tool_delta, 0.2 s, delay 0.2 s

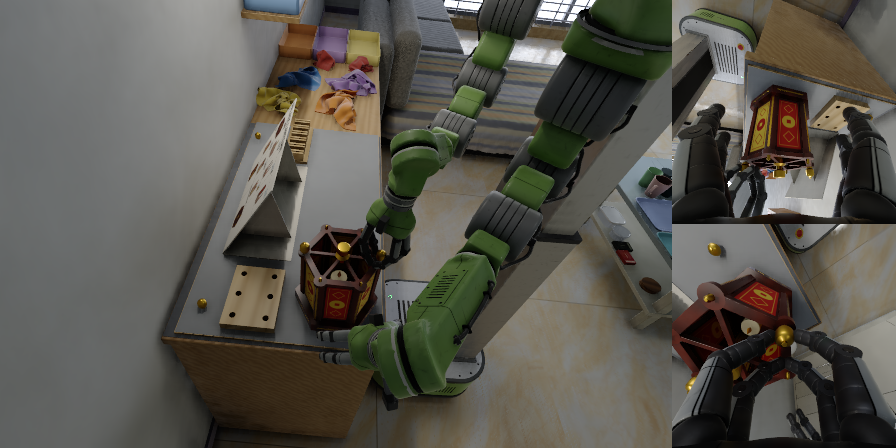R 141 619 475, -10 99 -14, 81 0 -59, 15, tips 18 -15 146, 18 17 146, -18 6 146, -18 -4 146. L 101 639 297, -10 87 49, -98 0 -20, 126, tips 18 74 147, 18 -74 147, -18 -74 147, -18 74 147. Base. Camera 1645, 6 74 67, 100 -8 0

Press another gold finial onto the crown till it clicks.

R501500504500500500485t500515494i500478490m500476487r500524486 L500500500t500500500i500500500m500500500r500500500 B500500500
